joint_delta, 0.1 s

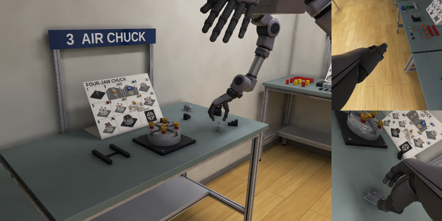R joints -58 0 83 -107 -21 137, 16 -251 919, 0 0 -100, 82 -57 0, 41, tips 15 19 125, 23 74 125, 5 75 125, -11 40 66, -27 38 59. L joints 21 46 134 57 -113 81, 447 331 1402, -6 -50 -87, -78 -52 35, 29, tips 55 -104 74, 30 -143 97, 5 -154 102, -20 -144 98, -44 -120 88. Torso joints 768. Base. Camera 879 924 1410, -40 -86 -30, -91 42 1

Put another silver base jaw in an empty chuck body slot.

R510507478459497552497t500503500i500498500m500499501r500500500l500500499 L500500500500500500499t500500500i500500501m500500500r500500500l500498497 B500500500
